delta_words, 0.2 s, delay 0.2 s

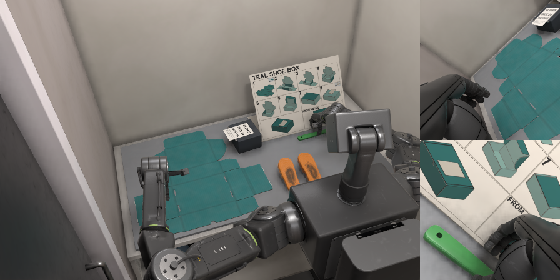R 367 1157 1310, -2 100 7, -26 -7 96, 35, tips 13 16 104, 18 63 105, 3 64 105, -10 64 102, -23 66 91. L -222 899 803, 0 100 0, 26 0 -97, 81, tips 13 10 103, 18 -89 104, 3 -90 105, -11 -90 102, -24 -88 86. Base. Camera 1203, -6 67 74, 100 9 0

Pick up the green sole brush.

R down 5 away 1 tipaway 0 open 1t500500500i500500500m500500500l500500500 B500500500
